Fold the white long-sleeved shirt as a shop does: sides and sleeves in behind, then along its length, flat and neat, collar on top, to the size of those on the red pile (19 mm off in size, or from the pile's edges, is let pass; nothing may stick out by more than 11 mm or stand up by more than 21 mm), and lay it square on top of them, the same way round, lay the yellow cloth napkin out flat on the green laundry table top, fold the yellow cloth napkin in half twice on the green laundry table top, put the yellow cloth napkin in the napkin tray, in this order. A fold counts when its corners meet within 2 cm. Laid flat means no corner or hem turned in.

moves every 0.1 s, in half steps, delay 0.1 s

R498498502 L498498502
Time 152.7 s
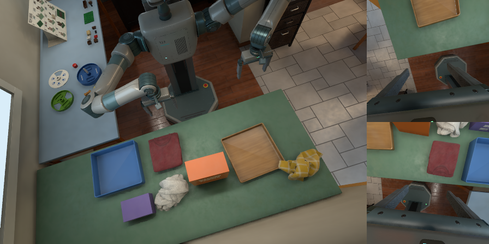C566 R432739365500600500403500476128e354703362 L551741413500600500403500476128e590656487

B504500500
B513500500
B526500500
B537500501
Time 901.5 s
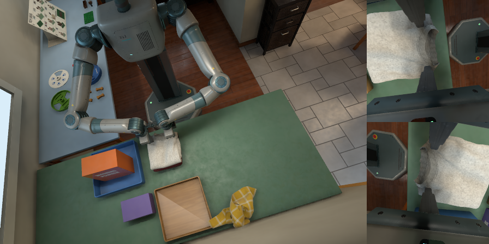C566 R400796341500600500524500403000e316725355 L434796349500600500476500597000e506727393

R500500490 L504500494
R500500488 L504500494
R500500490 L504500494
R498500488 L504500494
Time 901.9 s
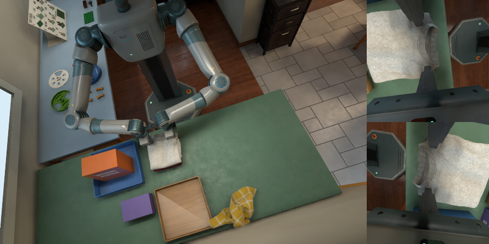C566 R400796339500600500524500403000e316725354 L434796348500600500476500597000e506727393

R498500490 L504500496
hold
hold
R500500500
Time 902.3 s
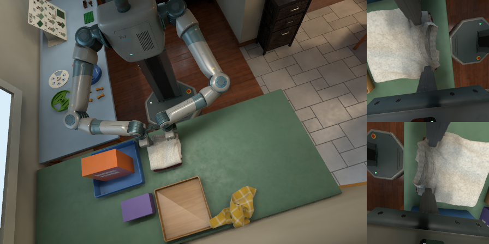C566 R399795337500600500523500403000e316724354 L435796347500600500476500597000e506727393

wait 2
L500500500
hold
R500496500 L500494500
R500488500 L502486500
R500474500 L502472500
R500456502 L502456502498498502500
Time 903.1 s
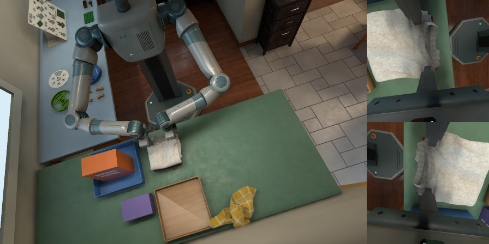C566 R399795336500600500523500403000e316724354 L435795347500600500476500597000e506726393

R500444500500500500532 L502444502498498502532
R498440498 L504440504
R494440494500500500540 L510440500500500500540
R488444490500500500539 L518442493500500500539
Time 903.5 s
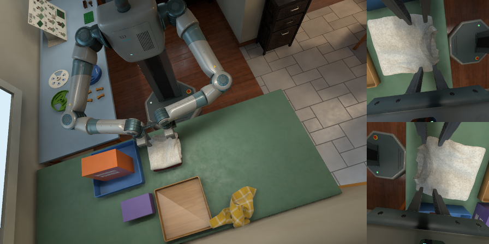C566 R399786336500600499523499403047e316720353 L435786347500600499475501597047e508722392

R485448483500500500540 L529446485500500500540
R483454479500500500536 L535450481500500500536
R485462477500500500525 L533458481500500500528
R487472481 L527472485
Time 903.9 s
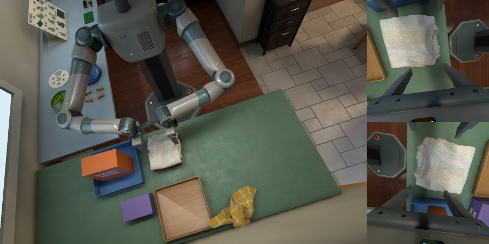C566 R397777332500600499523499403119e314715351 L440777344500600499475501597119e511717391

R490482488 L518482491
hold
hold
L500498502
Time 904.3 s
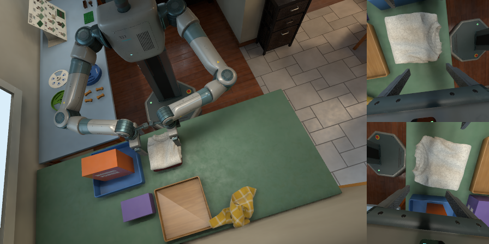C566 R395774330500600500524500403120e313713351 L443774342500600499475501597120e513714392

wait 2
R498498502 L500500500500496500497
R496496502 L500500498500490500490
R494494502 L502500496500480500500
R492492500 L502500492500472500492
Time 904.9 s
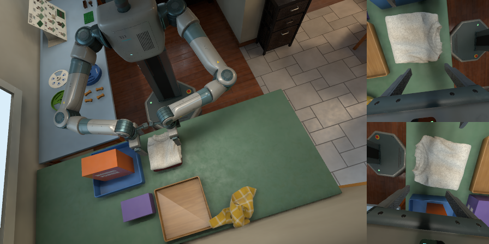C566 R395774330500600500524500403120e312713351 L443774342500600499473501596110e512714391

R492490500 L502500490500464500500
R492490500 L502500490500462498492
R490492500 L502500490500460498500
R490492500 L502500490500460500492
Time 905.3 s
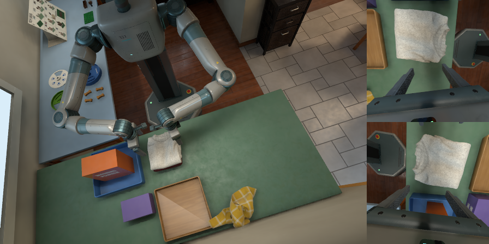C566 R393773330500600499524499403120e311712351 L443775340500600500455500589094e511715391

R490492500 L502502490500460500500
R490492502 L504504490500460500492
R492494502 L502506490500460500500
R492494500 L502506490500460500492
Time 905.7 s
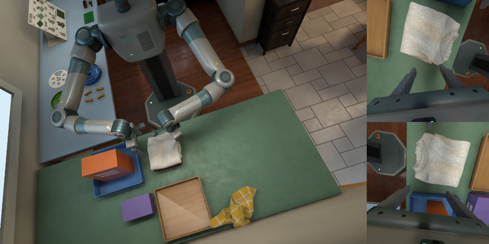C566 R392772329500600500524499403120e309711352 L444775338500600500435500576078e510717391

R494494500 L502504490500460500500
R492494500 L502504490500460500495e492504496
R492494500 L502504492498460500500
R492494500 L502504492498460500494
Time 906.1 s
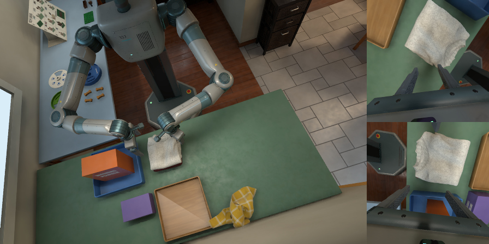C566 R390771329500600500523500403120e308711352 L444776336500600500418500558065e509718391

R492494502 L500504490498460500500
R492496502 L498504490500460500495
R492496502 L494506488500460500500
R494496500 L493506486500460500495
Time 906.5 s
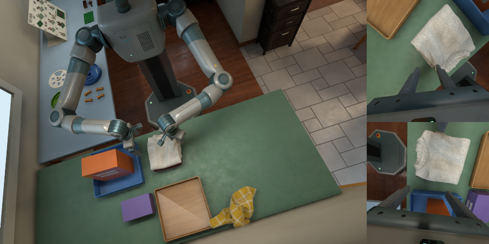C566 R389771329500600500524499403120e307711352 L444777334500600500407501536054e507720390

R494496502 L491508484500460500500
R494494502 L491510486500460500494
R492494502 L490512488500460500500
R492496500 L488514488498460500495
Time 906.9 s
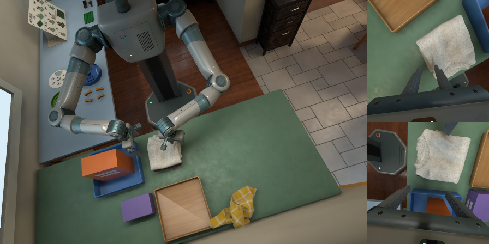C566 R388770328500600500524500403120e306711352 L443779331500600501401500512043e504722389

R492498500 L488516490498460500500
R494498500 L490520492498460500496
R494498500 L490528496500466500500
R494496500 L490534498500474500500
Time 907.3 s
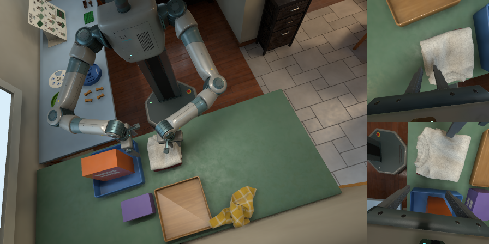C566 R386770328500600500524500403120e305710353 L441782329501600500401501488034e501725389

R494496500 L492536502
L496532502
L500520504
L502508502
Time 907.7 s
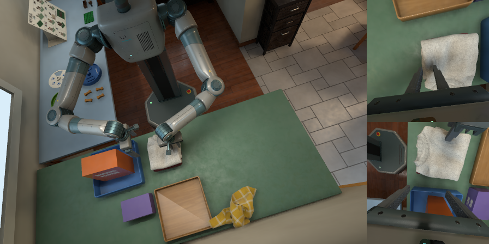C566 R385770327500600500523500403120e304710353 L439788328501600501403501476034e498728389

hold
hold
hold
L500498504
L500500506e500494498
